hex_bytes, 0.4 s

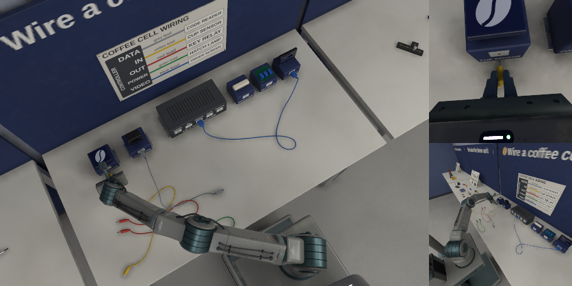R -421 1424 405, -26 84 48, 88 0 48, 10. Base. Camera 1441, -1 93 36, 100 1 0

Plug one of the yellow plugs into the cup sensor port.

875806710800800800FFF800800800
